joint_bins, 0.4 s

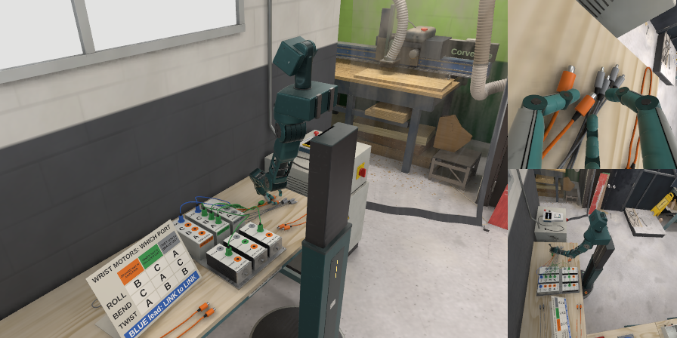R joints 30 18 57 -26 -45 158, 387 -324 38, -39 -52 -76, -92 21 32, 44, tips 0 -30 152, 27 15 152, -26 15 153. Torso joints 839. Base. Camera -713 1184 1252, 56 -67 -48, -78 -63 -2

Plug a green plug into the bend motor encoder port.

128 130 125 127 129 129 61 128 131 129 125 126 128 132 125 128 128 128 128 128
